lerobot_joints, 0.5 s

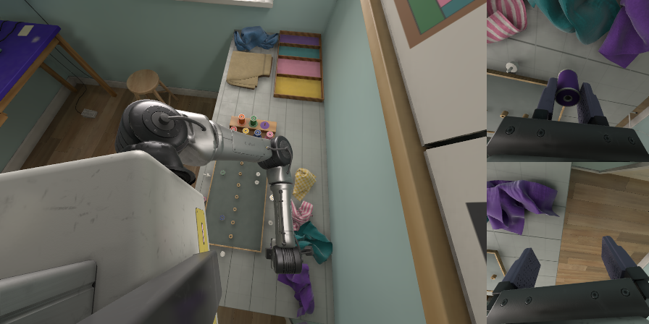R joints 16 69 -52 131 -129 79 -123, 293 -321 149, 0 0 -100, 0 -100 0, 94. L joints 49 9 -100 105 46 -87 87, 277 -60 85, 0 0 -100, -26 -97 0, 33. Torso joints 551. Head 79 69. Camera 171 55 814, 7 35 -93, 98 -20 0
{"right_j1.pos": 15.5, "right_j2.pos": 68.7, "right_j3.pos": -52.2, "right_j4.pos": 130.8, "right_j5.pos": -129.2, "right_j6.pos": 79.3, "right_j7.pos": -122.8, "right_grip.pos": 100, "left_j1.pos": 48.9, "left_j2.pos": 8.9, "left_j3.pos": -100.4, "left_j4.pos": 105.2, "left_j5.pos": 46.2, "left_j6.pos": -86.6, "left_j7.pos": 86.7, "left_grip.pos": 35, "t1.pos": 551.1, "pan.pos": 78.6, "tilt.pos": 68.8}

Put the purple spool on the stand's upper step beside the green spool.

{"right_j1.pos": 15.6, "right_j2.pos": 68.7, "right_j3.pos": -52.2, "right_j4.pos": 130.8, "right_j5.pos": -129.2, "right_j6.pos": 79.4, "right_j7.pos": -122.8, "right_grip.pos": 100, "left_j1.pos": 49.6, "left_j2.pos": 11.2, "left_j3.pos": -99.9, "left_j4.pos": 107.7, "left_j5.pos": 46.8, "left_j6.pos": -87.2, "left_j7.pos": 86.4, "left_grip.pos": 26, "t1.pos": 551.2, "pan.pos": 78.6, "tilt.pos": 68.8}
